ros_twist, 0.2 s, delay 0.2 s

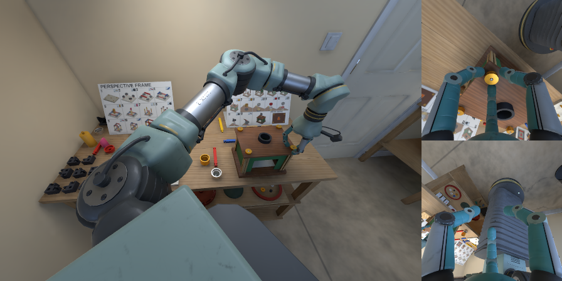R 336 -428 321, 0 29 -96, -100 0 0, 49, tips 0 -33 147, 28 16 147, -28 16 146. L 586 139 179, 0 0 -100, -84 -54 0, 32, tips 0 24 147, 21 -12 147, -21 -12 146. Base. Head 50 45. Camera 78 60 607, 45 54 -71, 77 -64 0

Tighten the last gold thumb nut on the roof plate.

right_twist: {linear: {x: 0.000, y: 0.000, z: 0.000}, angular: {x: 0.00, y: 0.00, z: 0.00}}
right_gripper: {position: 0.049}
right_thumb: {thumb_x: 0.000, thumb_y: 0.000, thumb_z: 0.000}
right_index: {index_x: 0.000, index_y: 0.000, index_z: 0.000}
right_middle: {middle_x: 0.000, middle_y: 0.000, middle_z: 0.000}
left_twist: {linear: {x: -0.003, y: -0.001, z: 0.000}, angular: {x: 0.00, y: 0.00, z: 2.09}}
left_gripper: {position: 0.032}
left_thumb: {thumb_x: 0.000, thumb_y: 0.000, thumb_z: 0.000}
left_index: {index_x: 0.000, index_y: 0.000, index_z: 0.000}
left_middle: {middle_x: 0.000, middle_y: 0.000, middle_z: 0.000}
cmd_vel: {linear: {x: 0.000, y: 0.000}, angular: {z: 0.00}}
head: {pan: 0.00, tilt: 0.00}
